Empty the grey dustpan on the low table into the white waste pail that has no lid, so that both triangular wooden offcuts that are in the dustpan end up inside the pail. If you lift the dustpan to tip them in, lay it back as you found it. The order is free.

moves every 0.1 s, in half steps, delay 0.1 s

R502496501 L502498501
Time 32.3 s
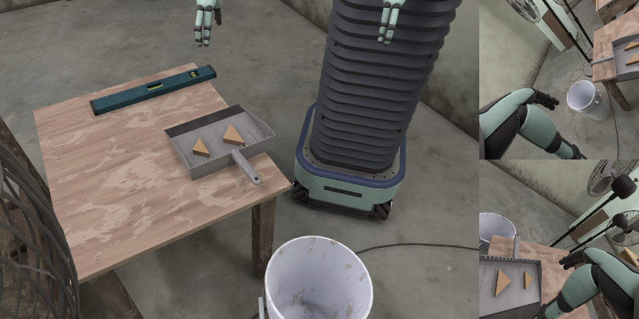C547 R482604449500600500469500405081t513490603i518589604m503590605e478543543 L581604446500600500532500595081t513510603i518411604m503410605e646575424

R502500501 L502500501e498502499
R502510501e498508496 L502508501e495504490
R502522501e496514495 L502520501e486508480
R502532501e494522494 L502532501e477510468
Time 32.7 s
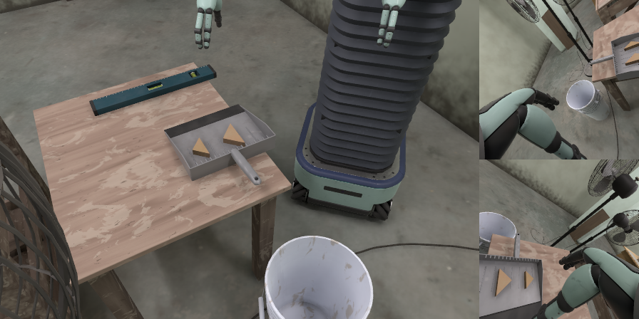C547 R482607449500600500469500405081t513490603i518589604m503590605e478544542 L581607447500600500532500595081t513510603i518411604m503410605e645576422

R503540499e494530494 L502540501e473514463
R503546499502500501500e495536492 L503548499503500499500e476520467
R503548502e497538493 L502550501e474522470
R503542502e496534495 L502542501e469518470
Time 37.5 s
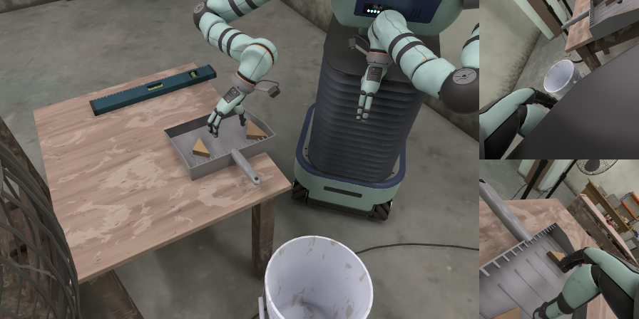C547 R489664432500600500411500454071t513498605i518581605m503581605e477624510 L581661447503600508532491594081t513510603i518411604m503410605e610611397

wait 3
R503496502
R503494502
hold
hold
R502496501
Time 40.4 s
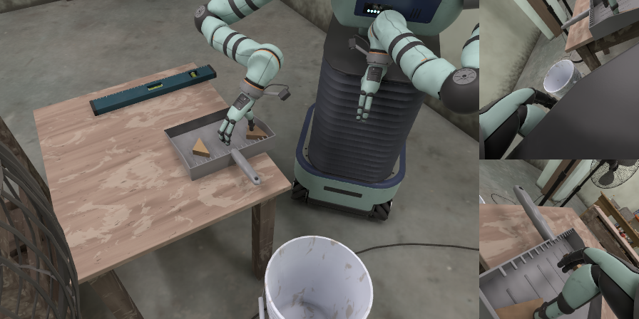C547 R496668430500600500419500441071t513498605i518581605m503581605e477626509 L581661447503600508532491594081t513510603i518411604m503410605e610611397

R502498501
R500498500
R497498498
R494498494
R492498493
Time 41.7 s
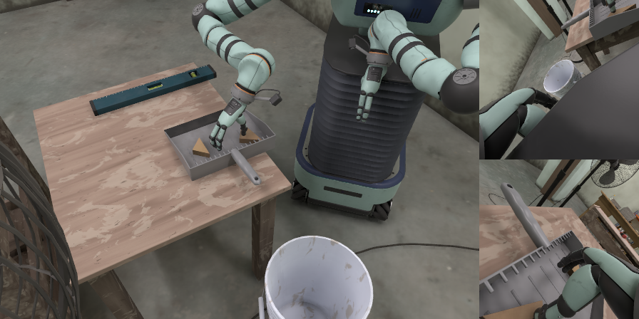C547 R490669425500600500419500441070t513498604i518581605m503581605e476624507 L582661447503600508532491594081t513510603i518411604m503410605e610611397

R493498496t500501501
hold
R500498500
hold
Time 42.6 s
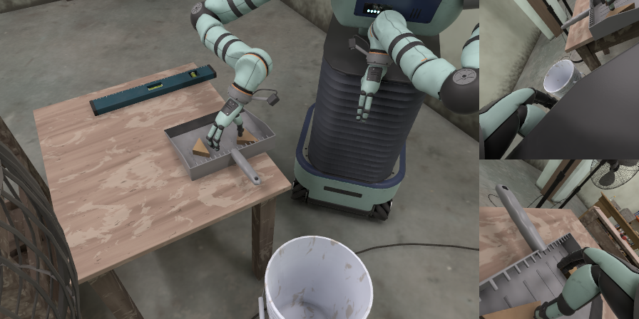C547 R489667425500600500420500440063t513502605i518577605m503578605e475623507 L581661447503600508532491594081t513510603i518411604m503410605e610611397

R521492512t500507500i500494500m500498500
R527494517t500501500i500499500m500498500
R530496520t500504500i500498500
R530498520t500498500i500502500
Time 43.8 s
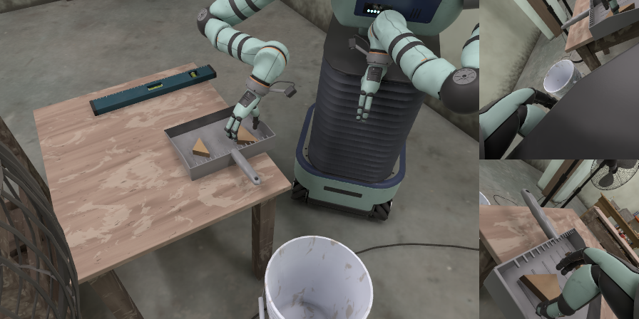C547 R500668432500600500420500440058t513504605i518574605m504575605e479628510 L581661447503600508532491594081t513510603i518411604m503410605e610611397

R502498501
R502500501
R503502499
R503506499
R500508500
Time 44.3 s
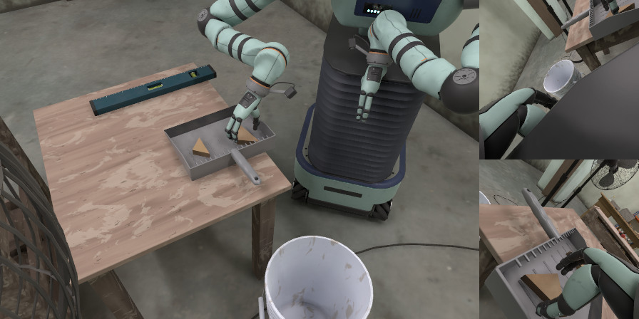C547 R500669432500600500420500440058t513504605i518574605m504575605e480629510 L581661447503600508532491594081t513510603i518411604m503410605e610611397

R500508500500502500500
R503506499
R503506499
R502506501
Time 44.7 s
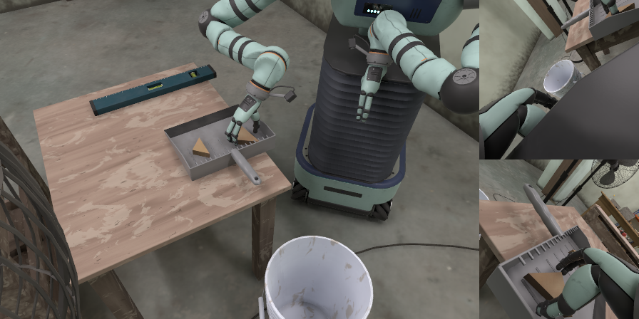C547 R500671431500600500420500441058t513504605i518574605m504575605e480629510 L581661447503600508532491594081t513510603i518411604m503410605e610611397

R502504501
R502502501
Re494494494
hold
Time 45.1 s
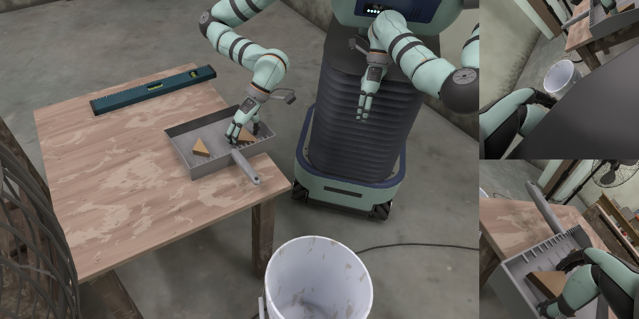C547 R500673431500600500420500441058t513504605i518574605m504575605e480629510 L581661447503600508532491594081t513510603i518411604m503410605e610611397

hold
Rt500503500i500495500m500496500
Rt500504500i500494500m500495500
Rt500504500i500494500m500495500
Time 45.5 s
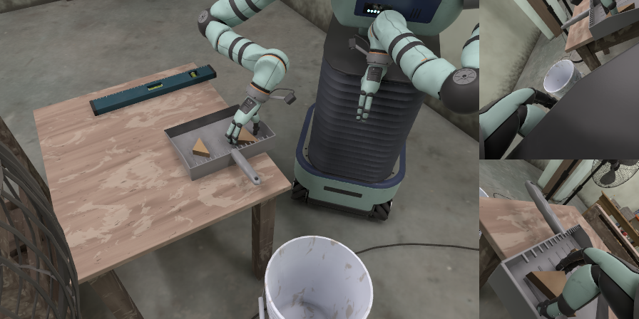C547 R500673431500600500420500441053t513506605i518570605m504572605e480629509 L581661447503600508532491594081t513510603i518411604m503410605e610611397

Rt500504500i500494500m500495500
Rt500504500i500495500m500495500
Rt500504500i500495500m500495500
Rt500504500i500495500m500495500
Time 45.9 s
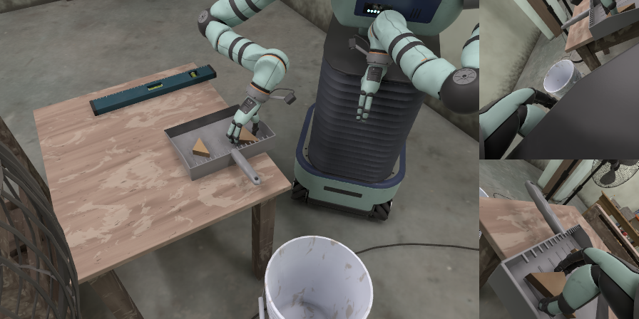C547 R500673431500600500420500441042t513511605i518564605m504566605e480629509 L581661447503600508532491594081t513510603i518411604m503410605e610611397

Rt500504500i500496500m500495500
Rt500504500i500496500m500495500
Rt500502500i500499500m500499500
Rt500507499i500497499m500499499
Rt500513498i500494499m500497499
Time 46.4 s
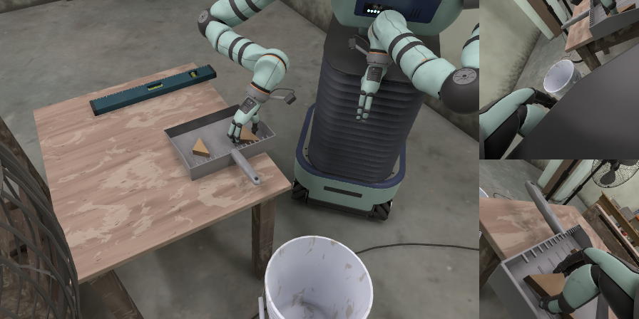C547 R500673431500600500420500441038t513512605i518561605m504563606e480629509 L581661447503600508532491594081t513510603i518411604m503410605e610611397

Rt501514498i500493499m500496499
Rt501514498i499491499m500493499
Ri499491498
hold
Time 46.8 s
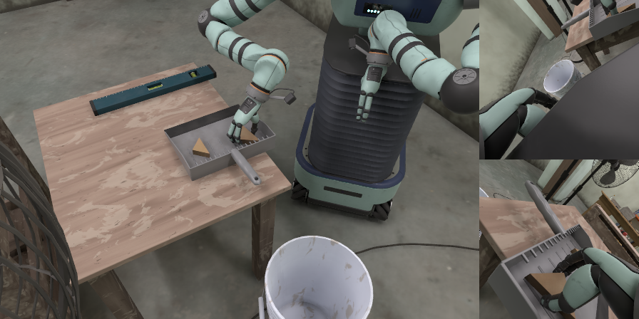C547 R500673431500600500420500441034t513514604i518560605m503563605e480629509 L581661447503600508532491594081t513510603i518411604m503410605e610611397

Rt501514497m501493498
R502490501
R502474501
R502460501
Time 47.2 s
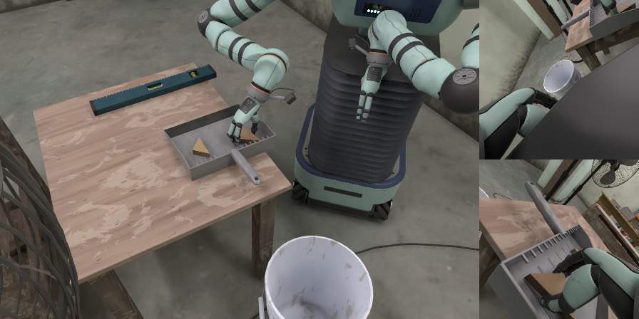C547 R500671431500600500420500441034t513514604i518559605m503562605e479629509 L581661447503600508532491594081t513510603i518411604m503410605e610611397

R503454499
R504456498
R503460495500500500500
R505462491500498500500e492496479
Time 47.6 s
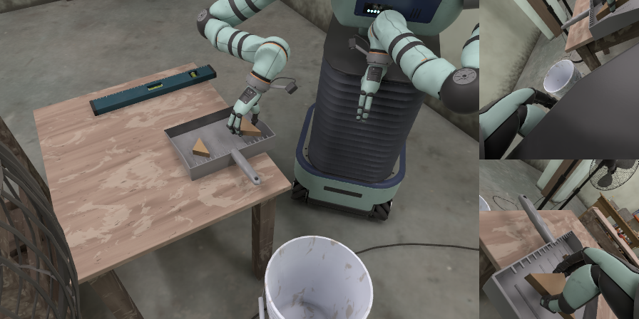C547 R500662431500600500420500441034t513514604i518559605m503562605e479628507 L581661447503600508532491594081t513510603i518411604m503410605e610611397

R510464483500496500500
R516466470500496500500
R523468458500494500500
R527472451500492500500
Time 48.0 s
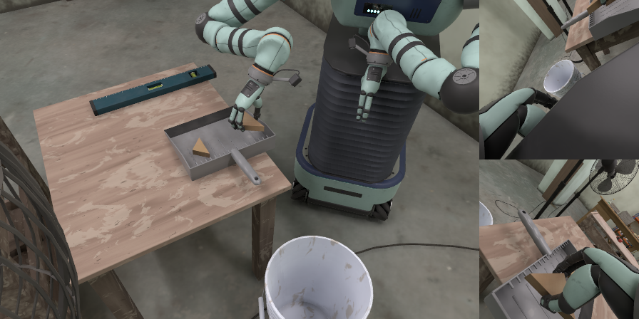C547 R503655426500600500421500438034t513514604i518559605m503562605e479630497 L581661447503600508532491594081t513510603i518411604m503410605e610611397

R529480448500490500500
R530486446500490500500
R534490444497490501500
R532494442497492501500
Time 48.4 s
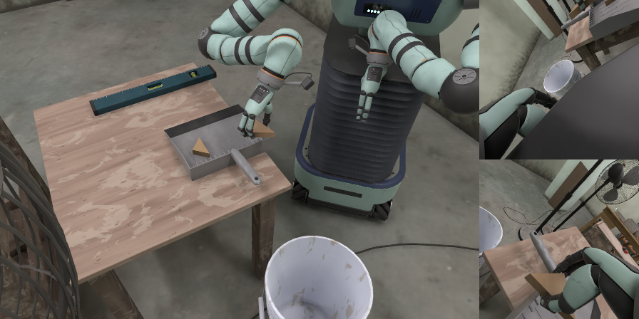C547 R509652413500600500426500433034t513514604i518559605m503562605e483633482 L581661447503600508532491594081t513510603i518411604m503410605e610611397

R532496440496490502500
R535498439495490504500
R538500437492490505500
R539502435492488505500
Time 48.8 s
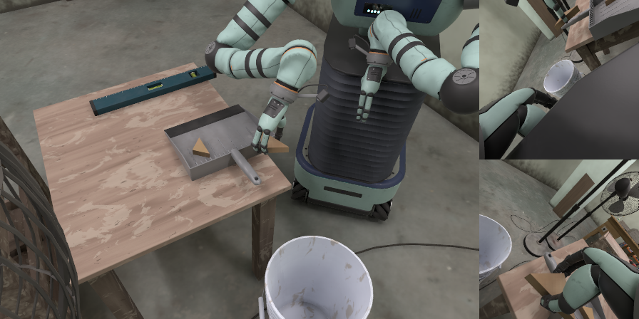C547 R516653399498600498431497428034t513514604i518559605m503562605e489635469 L581661447503600508532491594081t513510603i518411604m503410605e610611397

R537504436492488505500
R537504436492490505500
R536508437492490505500e516484451
R533514438492490505500
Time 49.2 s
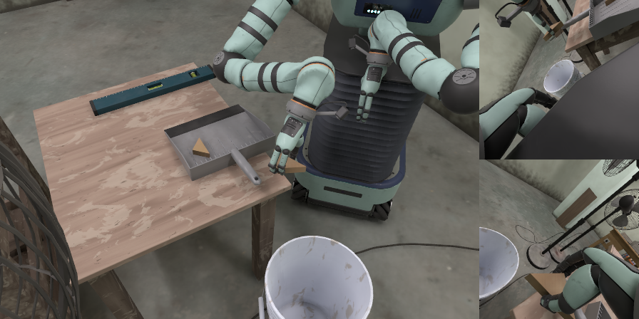C547 R524654384494600493437491423034t513514604i518559605m503562605e494633458 L581661447503600508532491594081t513510603i518411604m503410605e610610397

R532522440492488502500
R532530440492488502500
R531536441491490504500
R529538445492490505500
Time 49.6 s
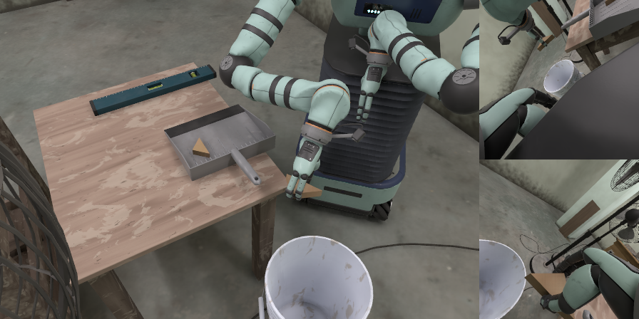C547 R531661370492599488444485418034t513514604i518559605m503562605e499631449 L581661447503600508532491594081t513510603i518411604m503410605e610610397

R526540450493492503500
R521540457493492500500e524492472
R519540465493494500500
R516540470495496501500
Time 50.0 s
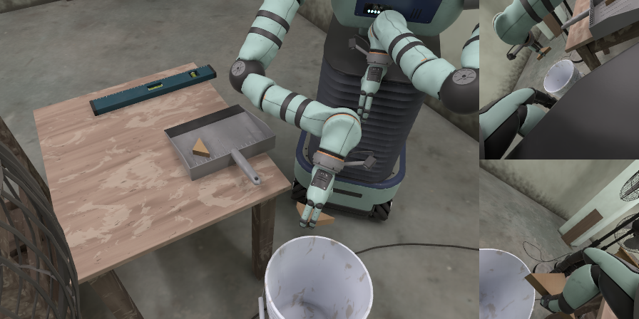C547 R537670359490598484449481416034t513514604i518559605m503562605e505630443 L582661447503600508532491594081t513510603i518411604m503410605e610610397

R513540475495496501500
R511538481495496501500
R510540483496496502500
R509540485e524500484
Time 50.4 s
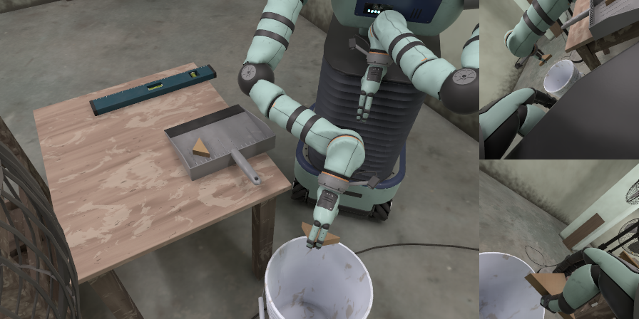C547 R539680353489597480452477415034t513514604i518559605m503562605e510631441 L582661447503600508532491594081t513510603i518411604m503410605e610610397

R510538487497498501500
R509540489497498501500
R509538489497498501500
R508536491497498501500
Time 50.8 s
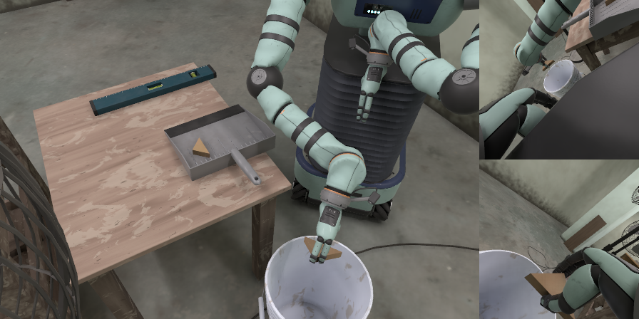C547 R541690350488597479453476415034t513514604i518559605m503562605e516632438 L582661447503600508532491594081t513510603i518411604m503410605e609610397

R504536493
R503530495497500501500
R503514499
hold
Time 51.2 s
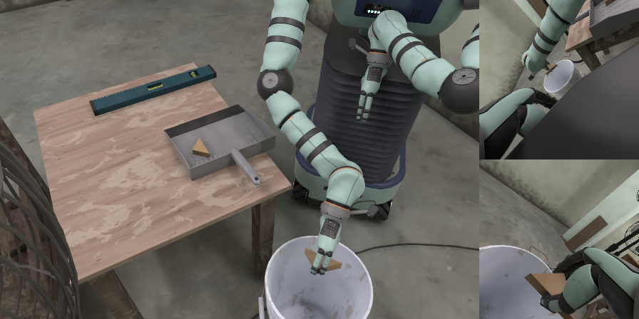C547 R542697348488597477454474415034t513514604i518558605m503562605e521634438 L582661447503600508532491594081t513510603i518411604m503410605e609610397

hold
hold
Rt500509499i499495499m501495499
Rt500502500i500499500m500499500
Rt500499500i500501500m500501500
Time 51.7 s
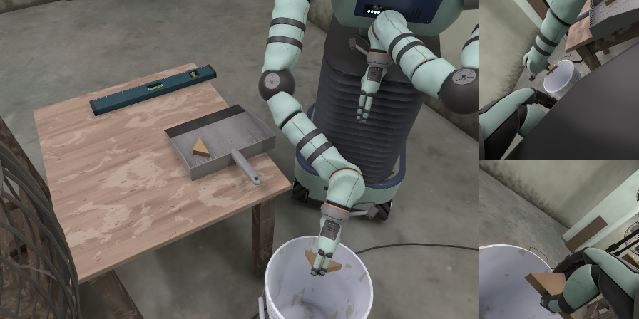C547 R542698348488597477454474415035t513513604i518559605m503563606e521634438 L582661447503600508532491594081t513510603i518411604m503410605e609610397

Rt500499500i500502500m500502500
Rt500498500i500502500m500502500
Rt500498500i500502500m500502500
Rt500494500i500509500m500507500
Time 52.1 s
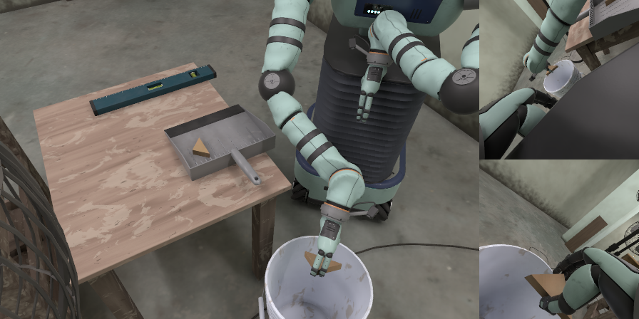C547 R542698348488597477454474415040t513511604i518561605m503565606e521634438 L582661447503600508532491594081t513510603i518411604m503410605e609610397

Rt500490500i500513500m500510500
Rt500493500
Rt500497500i499506500m501505499
hold
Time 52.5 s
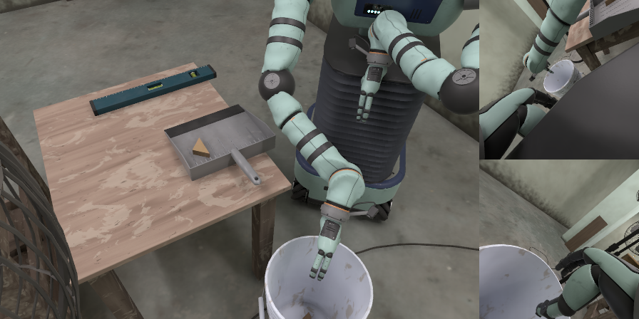C547 R542698348488597477454474415059t513503605i518574605m503575606e521634438 L582661447503600508532491594081t513510603i518411604m503410605e609610397

hold
Ri500501500
hold
hold
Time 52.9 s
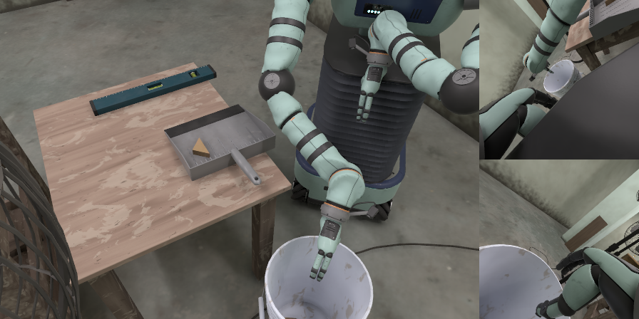C547 R542698348488597477454474415059t513503605i518575605m504576605e521634438 L582661447503600508532491594081t513510603i518411604m503410605e609610397

hold
hold
hold
R499476506t500503500i500496500m500497500
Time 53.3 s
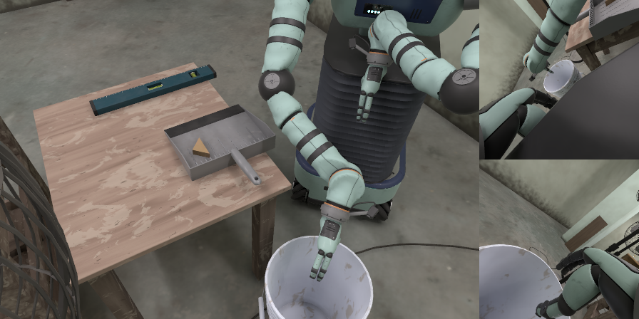C547 R542698348488597477454474415059t513503605i518575605m504576605e521634438 L582661447503600508532491594081t513510603i518411604m503410605e609610397

R495458511501500498500t500505500i500495500m500495500e473490502
R493452515i500495500m500495500
R493450515503502499500t500505500i500496500m500495500
R493452515t500504500i500497500m500499500
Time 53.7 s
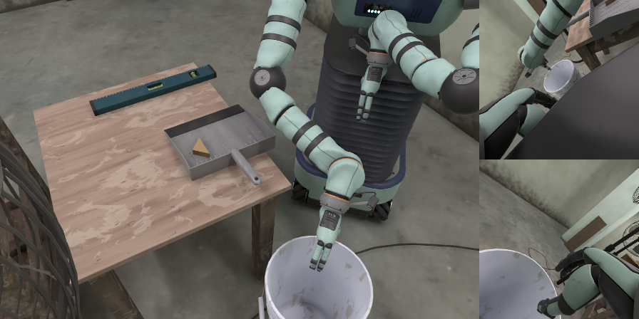C547 R541688351489597478453475415049t513508605i518570605m504570605e514632439 L582661447503600508532491594081t513510603i518411604m503410605e610611397

R492452516503502499500t500501500i500499500m500498500
R490450520504502498500t500503500i500498500e474490505
R489448522504502498500t500500499i500501500
R488450523503504499500t500499500
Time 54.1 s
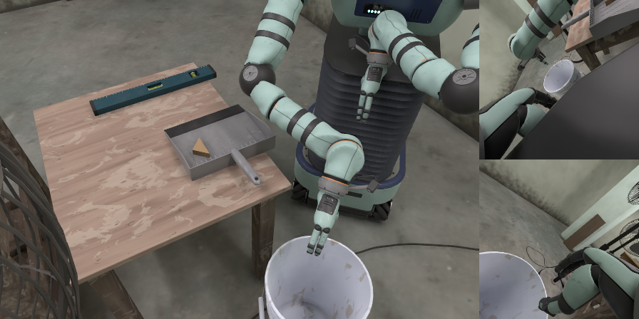C547 R539677355490598480452478415044t513511604i518568605m504569605e507631442 L582661447503600508532491594081t513510603i518411604m503410605e610610397

R487452529503504499500t500499500i500501500
R484450535504504498500
R481448540505506499500e474496517
R477446547505508499500
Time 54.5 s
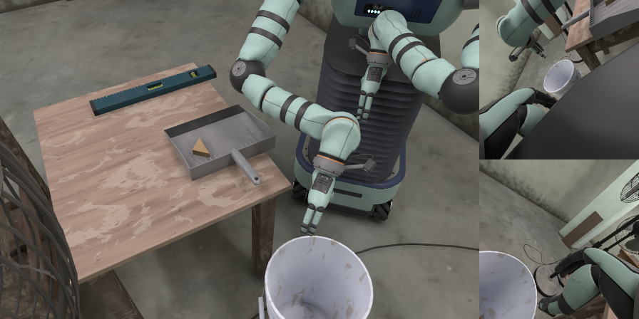C547 R535667362491598483449481416046t513510604i518569605m504568605e501630446 L582661447503600508532491594081t513510603i518411604m503410605e610611397

R472446553507508497500
R468450558507510497500
R464454560507510497500e471500532
R458462561507512497500
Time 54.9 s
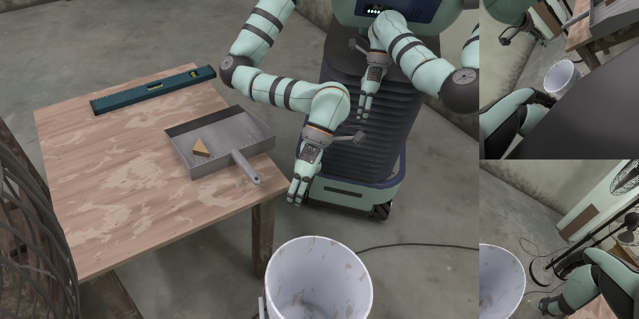C547 R528656375493599488443486419046t513510604i518569605m504568605e494631454 L582661447503600508532491594081t513510603i518411604m503410605e610611397

R454468561505514499500
R450474559505514499500e470500542
R449482558504514498500
R443486556504516498500
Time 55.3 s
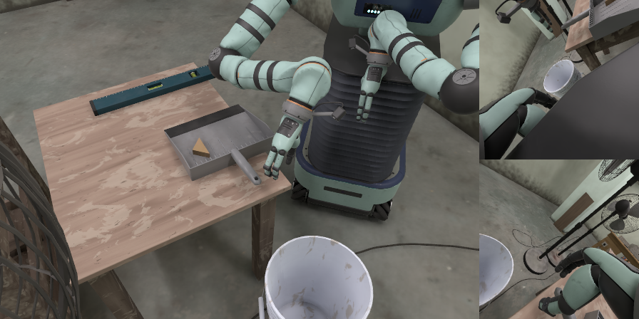C547 R516651388494599491435489425046t513510604i518569605m504568605e487631464 L581661447503600508532491594081t513510603i518411604m503410605e610611397

R436486555505518499500
R434488556505520499500e466482552
R434490556504518498500
R436490552501518498500
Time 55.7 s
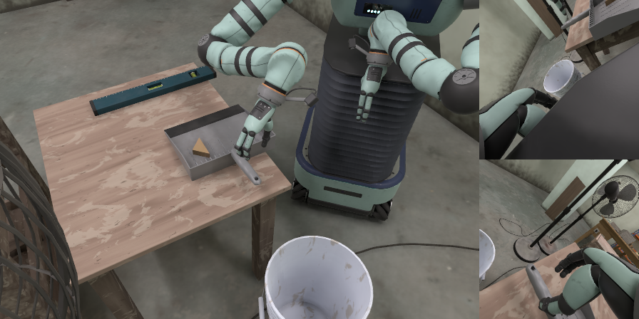C547 R502649400495600494426492434046t513510604i518569605m504568605e479628477 L581661447503600508532491594081t513510603i518411604m503410605e610611397

R438492549503518499500
R439498547503516499500
R442500546502514501500
R443504545501514503500
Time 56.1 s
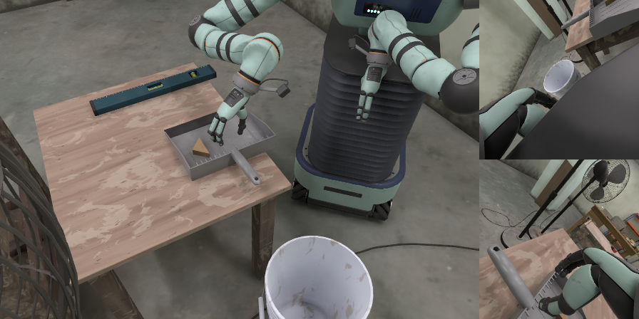C547 R487649411495600496418494443046t513510604i518569605m504568605e474622491 L581661447503600508532491594081t513510603i518411604m503410605e610611397

R446508540500514500500
R450512535500514500500
R456514530502512501500
R464516525501508503500
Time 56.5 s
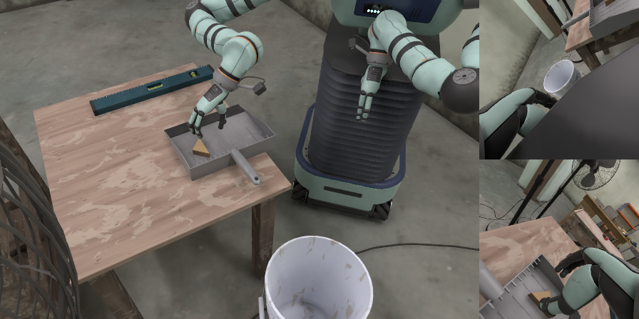C547 R476652418495600497413494451046t513510604i518569605m504568605e472618501 L581661447503600508532491594081t513510603i518411604m503410605e610611397

R472518518499506502500
R481522512500506500500
R488528509
R491536506
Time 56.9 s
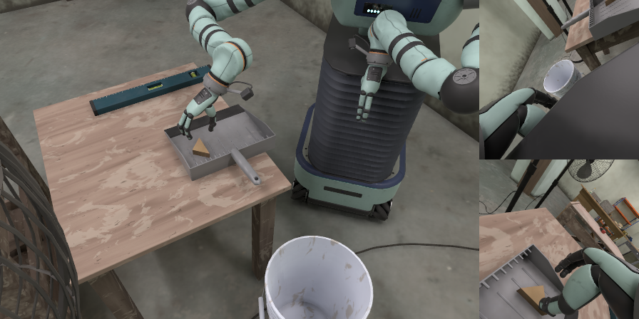C547 R471658421495600497411494455046t513510604i518569605m504568605e473619506 L581661447503600508532491594081t513510603i518411604m503410605e610611397

R494540506499502502500
R498524503499502502500
hold
hold
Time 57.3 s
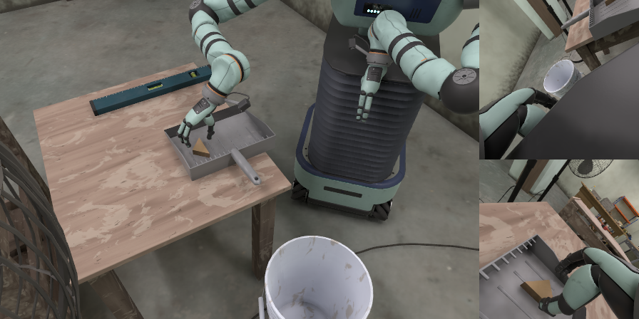C547 R470664422494600497411493456046t513510604i518569605m504568605e474621507 L581661447503600508532491594081t513510603i518411604m503410605e610611397

hold
R502498501
R502502501
R503504499
R503506499
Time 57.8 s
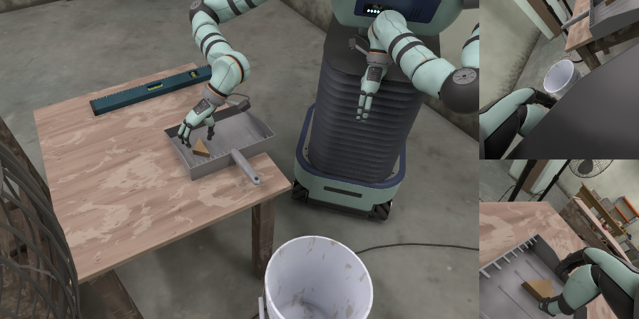C547 R470665422494600497411493456046t513510604i518569605m504568605e475622507 L581661447503600508532491594081t513510603i518411604m503410605e610611397

R502506501
R502506501
R503508502
R503508502
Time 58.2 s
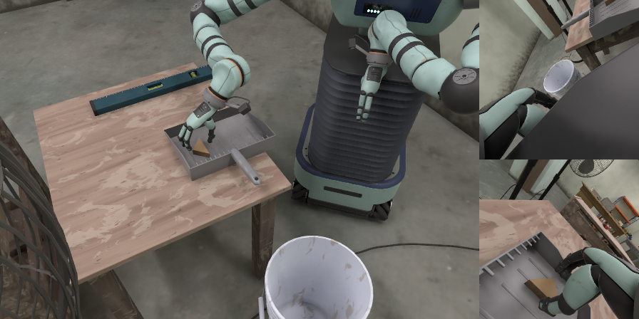C547 R470668422494600497411493456046t513510604i518569605m504568605e475623507 L581661447503600508532491594081t513510603i518411604m503410605e610611397

R503506499
R503506499
R503506499
R502506501502500501500
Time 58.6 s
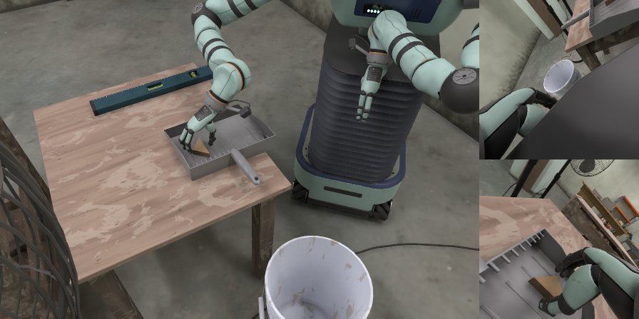C547 R470670421494600497411493456046t513510604i518569605m504568605e476624507 L581661447503600508532491594081t513510603i518411604m503410605e610611397

R502506501e499500495
R502506501499500502500
R502502501
hold
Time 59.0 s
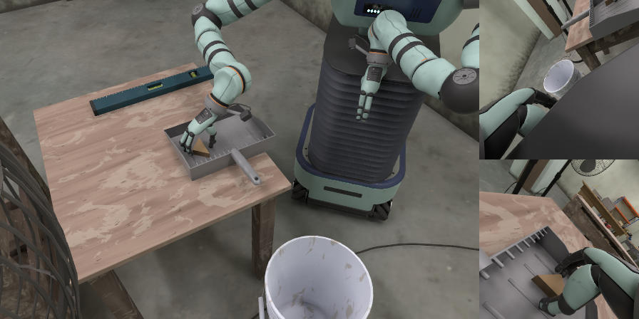C547 R470672421493600497411493456046t513510604i518569605m504568605e476624506 L581661447503600508532491594081t513510603i518411604m503410605e610611397

hold
Rt500501500
Rt500505500i500495500m500495500
hold
Rt500505500i500495500m500495500
Rt500504500i500495500m500496500
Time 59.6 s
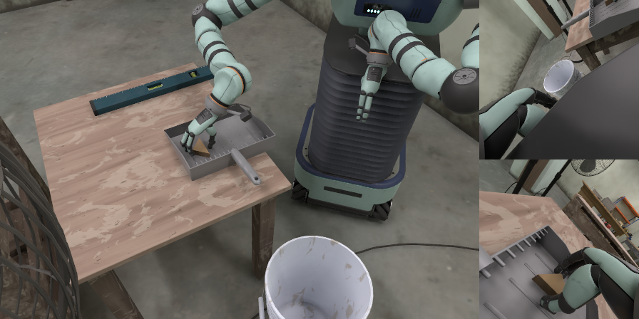C547 R470672421493600497411493456037t513514604i518564605m504564605e476624506 L581661447503600508532491594081t513510603i518411604m503410605e610611397

Rt500504500i500495500m500496500
Rt500504500i500495500m500496500
Rt500504500i500495500m500496500
Rt500504500i500495500m500496500
